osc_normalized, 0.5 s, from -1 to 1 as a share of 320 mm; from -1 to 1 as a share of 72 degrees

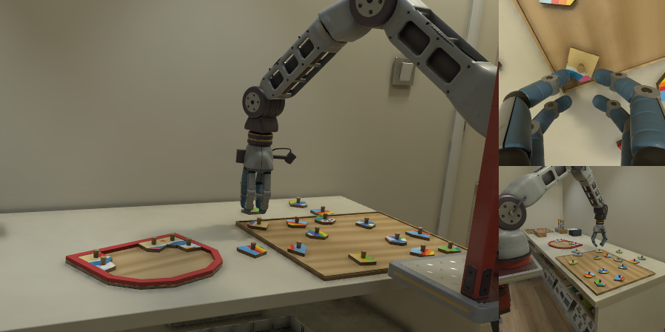R 882 191 64, 0 0 -100, -94 34 0, 28, tips 19 -22 147, 18 22 146, -18 21 147, -18 -21 147. Camera -450 1001 478, 84 -50 -20, -49 -87 9

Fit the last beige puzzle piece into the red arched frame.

[0.001, -0.003, -0.049, 0.000, 0.000, 0.000, 0.67, 0.001, 0.014, 0.000, 0.000, -0.015, 0.000, 0.000, -0.017, 0.000, 0.000, 0.016, 0.000]
